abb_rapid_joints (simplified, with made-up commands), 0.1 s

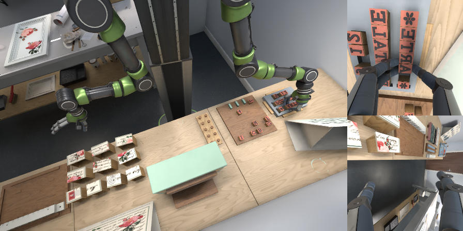R joints 70 -15 125 0 -100 0, 217 -595 1083, 26 -72 -65, 22 -61 76, 126, tips 0 -75 146, 12 74 147, -12 74 147. L joints 80 14 66 37 -70 99, 216 686 892, -5 0 -100, 98 17 -5, 24, tips 0 21 145, 12 -19 146, -12 -19 146. Torso joints 828. Base. Camera 611 -21 1799, -46 -2 -89, 15 98 -10
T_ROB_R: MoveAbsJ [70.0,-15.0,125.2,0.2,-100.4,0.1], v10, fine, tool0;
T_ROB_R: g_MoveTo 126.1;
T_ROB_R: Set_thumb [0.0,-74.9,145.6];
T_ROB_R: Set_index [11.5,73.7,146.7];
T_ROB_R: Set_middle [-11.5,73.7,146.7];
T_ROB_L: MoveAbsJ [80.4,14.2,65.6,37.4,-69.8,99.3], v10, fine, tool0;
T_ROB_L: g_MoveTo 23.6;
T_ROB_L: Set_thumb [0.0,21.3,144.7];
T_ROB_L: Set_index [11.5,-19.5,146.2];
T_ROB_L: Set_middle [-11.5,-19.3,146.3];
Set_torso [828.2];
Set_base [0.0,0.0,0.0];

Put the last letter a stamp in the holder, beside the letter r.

T_ROB_R: Set_index [11.5,73.6,146.8];
T_ROB_R: Set_middle [-11.5,73.6,146.8];
T_ROB_L: MoveAbsJ [80.4,14.3,65.5,37.5,-69.6,99.2], v20, fine, tool0;
T_ROB_L: g_MoveTo 25.5;
T_ROB_L: Set_thumb [0.0,22.8,144.6];
T_ROB_L: Set_index [11.5,-21.0,146.2];
T_ROB_L: Set_middle [-11.5,-20.9,146.3];
Set_base [0.0,0.1,0.0];
